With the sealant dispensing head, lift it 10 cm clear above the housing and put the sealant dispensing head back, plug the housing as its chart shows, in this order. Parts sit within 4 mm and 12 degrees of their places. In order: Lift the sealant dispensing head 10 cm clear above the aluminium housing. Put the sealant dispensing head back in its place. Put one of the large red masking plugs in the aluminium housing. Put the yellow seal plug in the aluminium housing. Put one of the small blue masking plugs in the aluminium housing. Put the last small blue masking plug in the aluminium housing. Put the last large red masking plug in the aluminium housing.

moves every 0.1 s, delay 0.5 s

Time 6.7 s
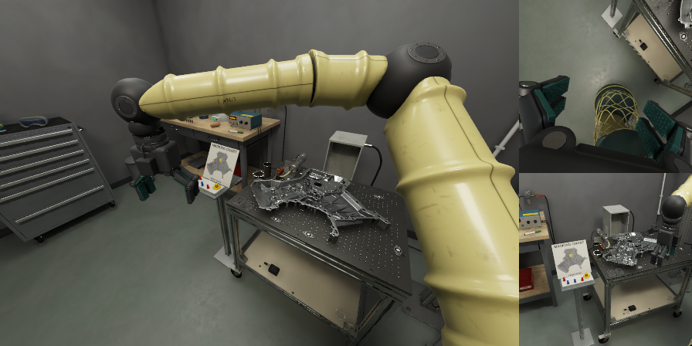C531 R441572343500600500599500490112e561506335

hold
B504500502
B514500508
B527500516
B539501524
R499501502 B549501530
B556502532
B559502535
B559502534
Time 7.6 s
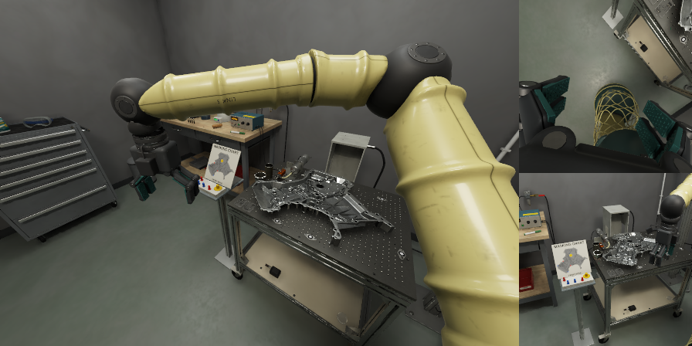C531 R441572343500600500599500490112e561506334

B555502532
B549501528
B540501522
B527501517
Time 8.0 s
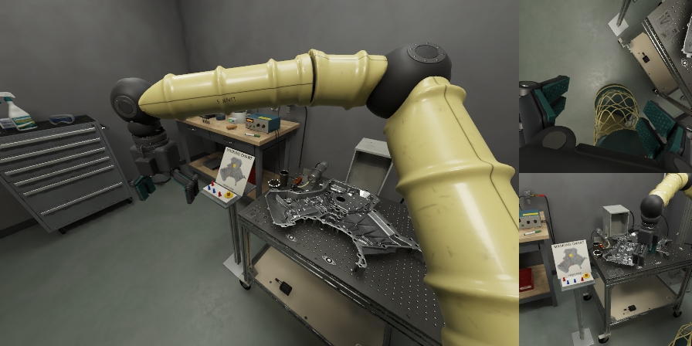C531 R441572342500600500599500490112e562506331

R500499498 B514500508
hold
hold
hold
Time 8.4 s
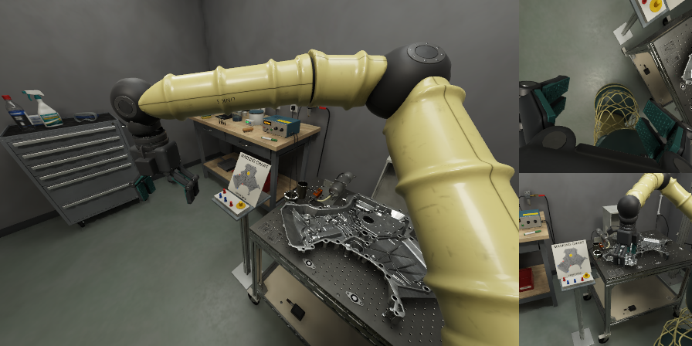C531 R441572342500600500599500489112e561506332

hold
R500500500
hold
hold
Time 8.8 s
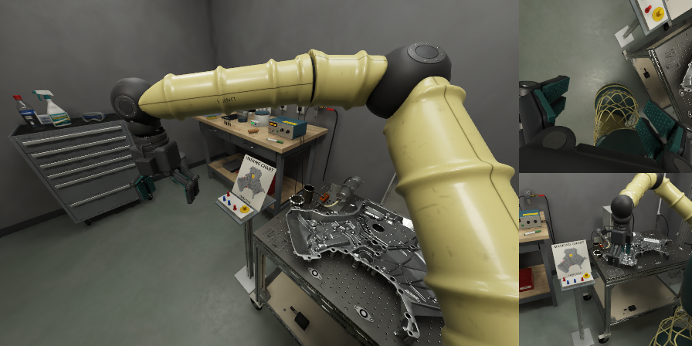C531 R441572342500600500599500490112e560506336

hold
R512501507500501499500
R526502515499503499500
R538503522499504499500
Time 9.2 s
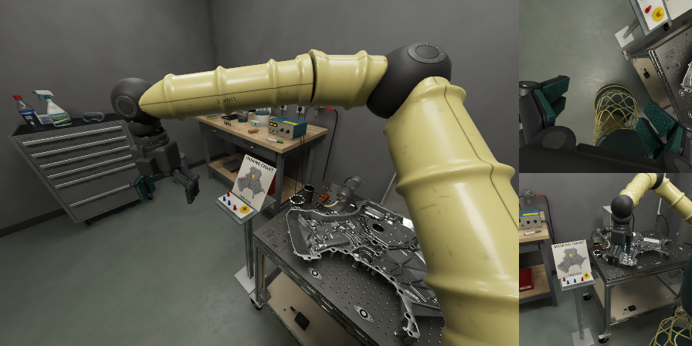C531 R441572343500600500599500490112e561506336

R544504526499505498500
R545505526499505497500
R546505526499505497500
R547504527499505497500
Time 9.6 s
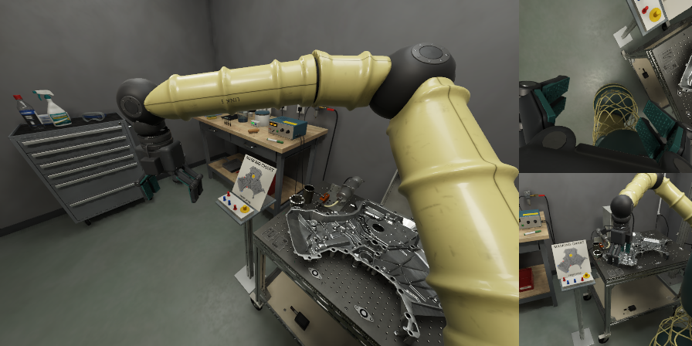C531 R445572345501600500599499488112e563506336

R547503528499505497500
R546503527499505497500
R547503527499505497500
R547504527499505497500
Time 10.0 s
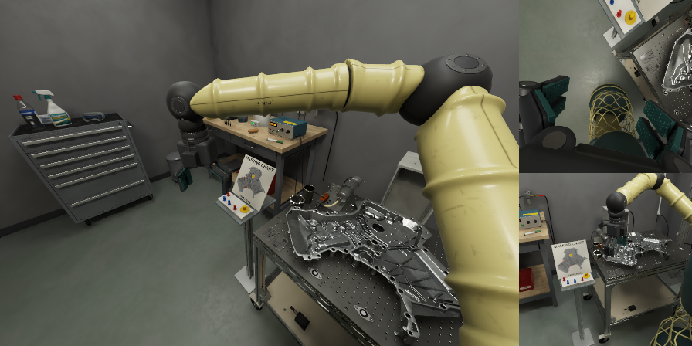C531 R464575355503600498598496481112e578509335

R546504528499505497500
R546505528499506496500
R546504527499505496500
R545503527499505497500
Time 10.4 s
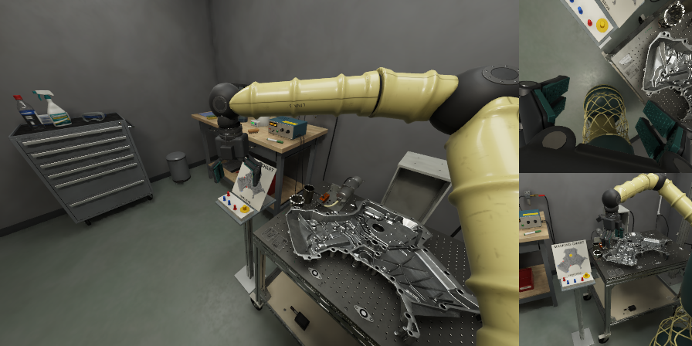C531 R485576367506600496596493474112e594513333

R545504527499505497500
R545507527499505497500
R545509528500506497500
R545512527500506496500
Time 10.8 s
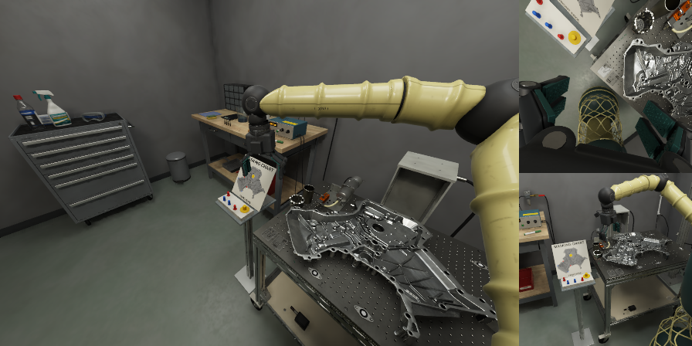C531 R509578381510599492593487465112e609518329

R544515526499506496500
R542518526499506497500
R542520526499506496500
R542522525499506496500
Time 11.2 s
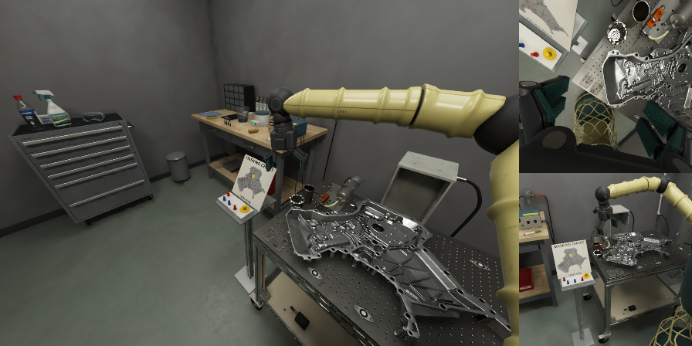C531 R527581391513599490590484459112e616521327

R542523525499506496500
R542523525499506496500
R542523525500507496500
R541522525500507497500
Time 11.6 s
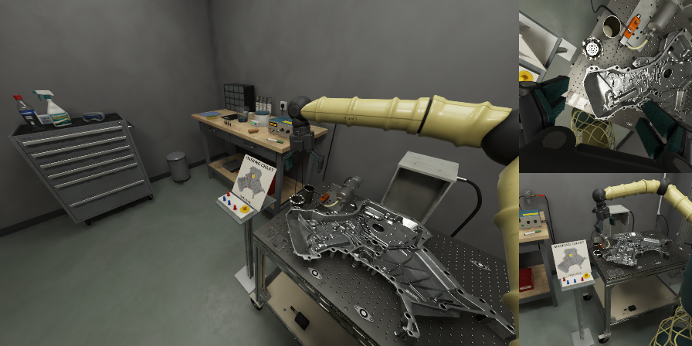C531 R547588403516598486585479451112e622526325

R541522525499506497500
R541523525499506496500
R541523525500506496500
R538521523500505496500
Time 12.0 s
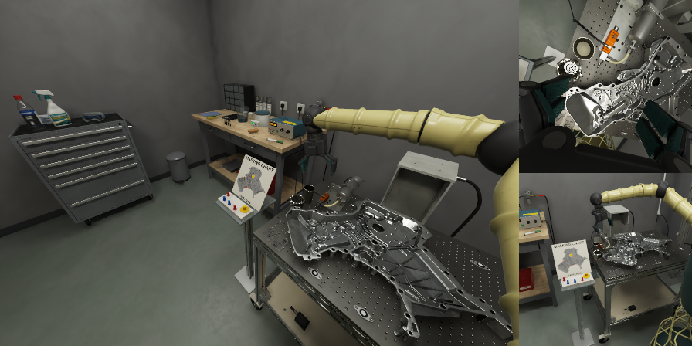C531 R566598413519596482578474444112e625532327

R533518520500505497500
R524513516500503498500
R515507511500501498500
R506503505
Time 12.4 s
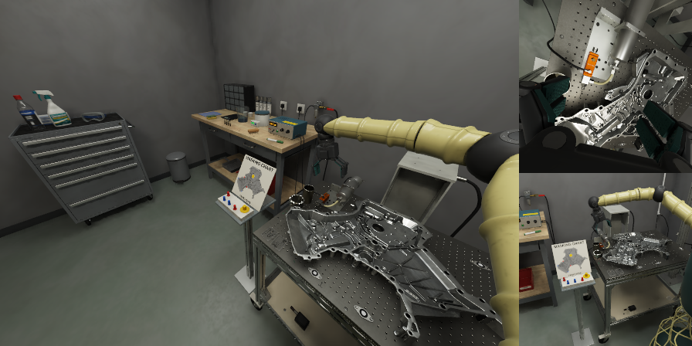C531 R585608424521595478571469437112e625539329

R500500502501500499500
R499499500
hold
R500501500500500500460
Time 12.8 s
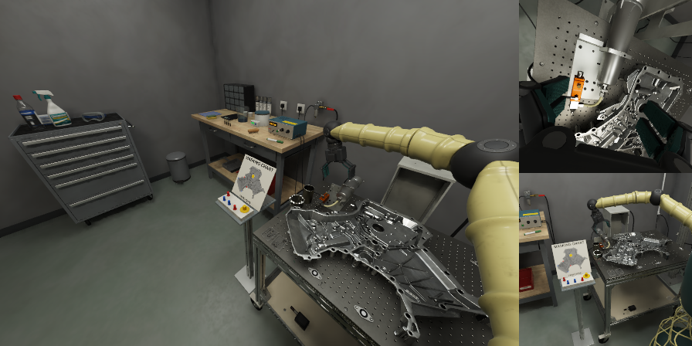C531 R598615432523594475566466433112e623545333

R505506504500500500460
R511512507500500500460
R516520508500500500466
R518525507
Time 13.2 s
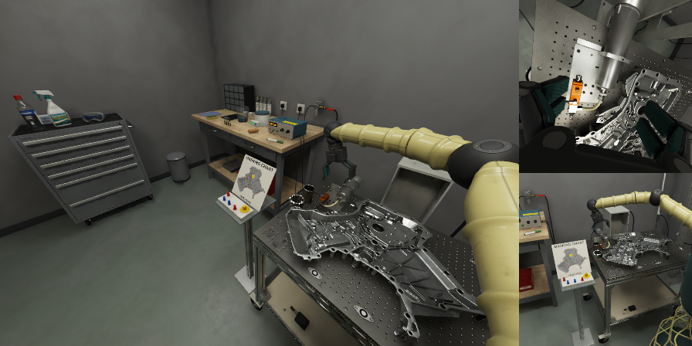C531 R599616432524594475565466432112e623546333

R516528503
R512528498
R509528495
R507526494
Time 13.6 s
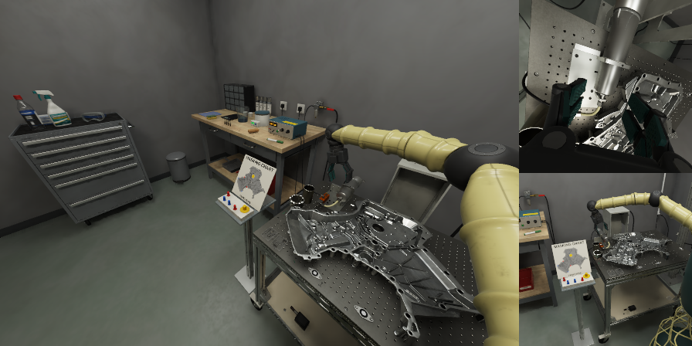C531 R603620435523594475565466432065e623548334

R505521494
R504516495
R503512496
R502511497
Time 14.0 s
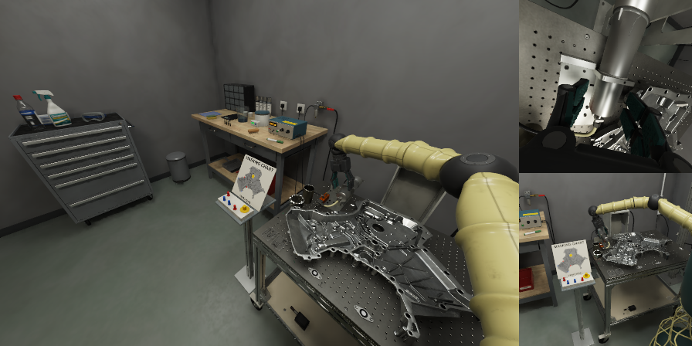C531 R609633435523594475565466432065e624554335

R501506498
hold
hold
hold
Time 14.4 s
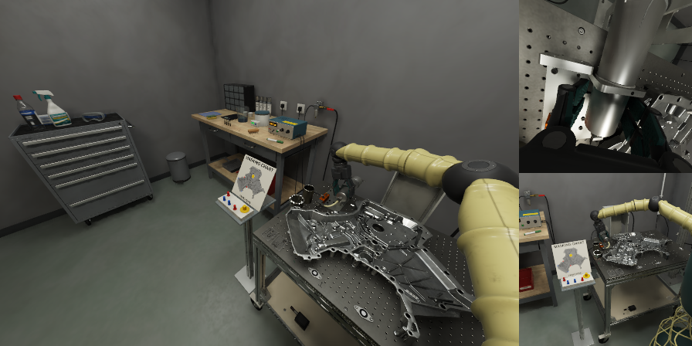C531 R612642433524594475565466432065e627558334

R499500500
hold
R499500500500500500460
R500499500500500500460
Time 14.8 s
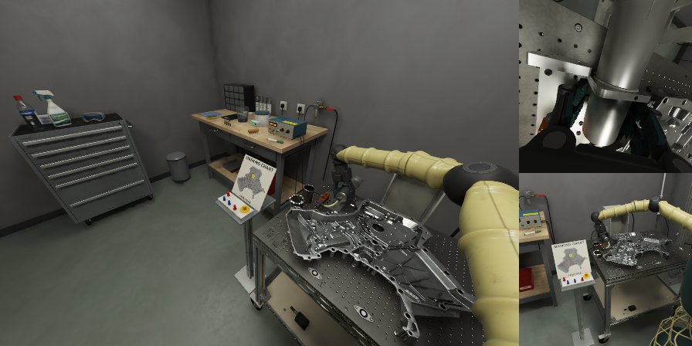C531 R612644432524594475565466432065e628560334

R500499500500500500460
R499501500500500500460
R499501500500500500490
R499501500500500500490
R499501500500500500490
hold
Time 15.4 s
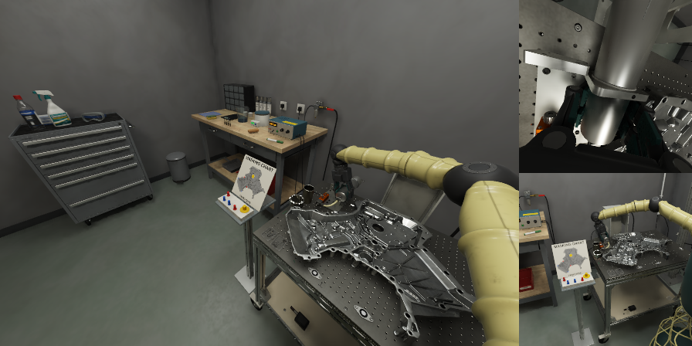C531 R612644432523594475565466433051e628560334

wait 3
R497495502496500496500
R496489504492500491500
R494485506489500488500
R493484506488500487500
R493482506488500487500
R493477505489500489500e458498520
R494467503494500493500e469482511
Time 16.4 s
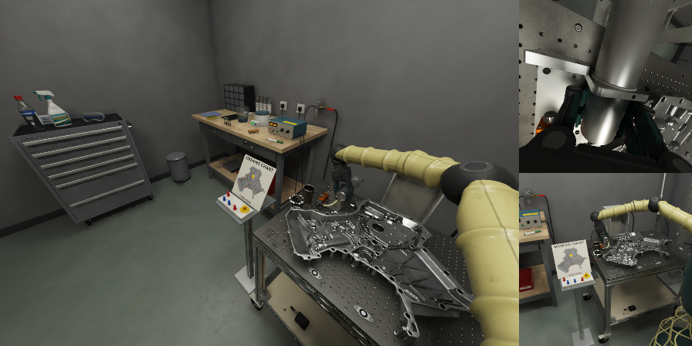C531 R612642433528591471564459435051e623559336

R495452503499500497500e479467502
R497445501e484461498
R498448501e488464494
R499452501e488468495
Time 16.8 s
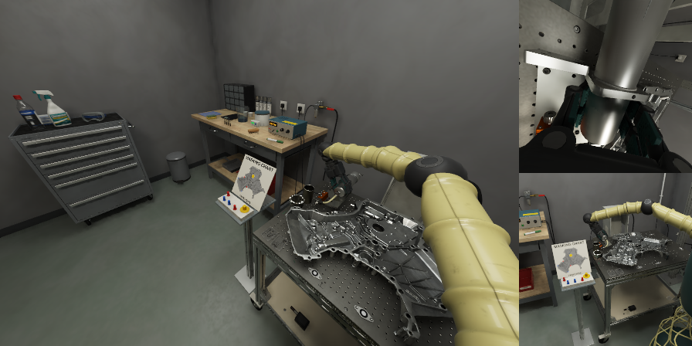C531 R610637434541580457556440443051e610560344

R499452499e490470494
R502451493e494465490
R505453487e499462485
R510459479e505458479
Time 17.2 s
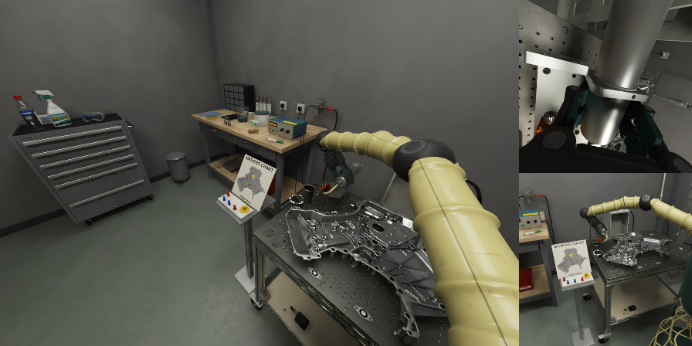C531 R609620436545576453554435446051e600550347

R514467472e511457474
R518476465e522462470
R519484461e530469468
R520490460e532474467
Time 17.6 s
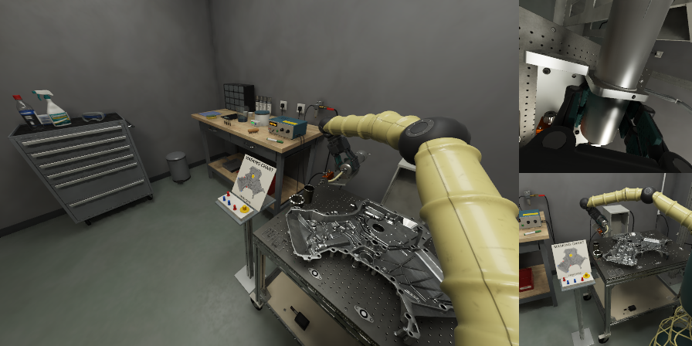C531 R610602433545576453553435446051e596536343

R520494460e531478467
R520495460e530482467
R520495460e529484467
R519494460e529485466
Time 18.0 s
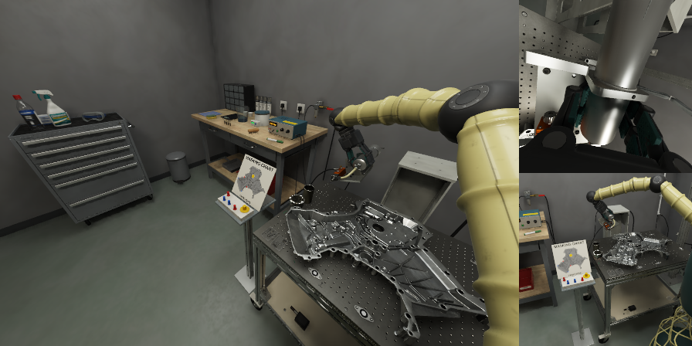C531 R617591420546576454553435445051e601518332

R518494461e527487466
R515495467e523491471
R511495474e517494477
R505495486e509497487
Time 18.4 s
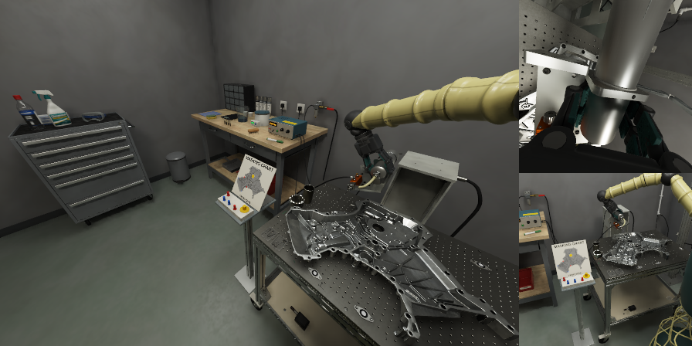C531 R627591402546576454553435445051e615508318

Re503499496
hold
hold
hold
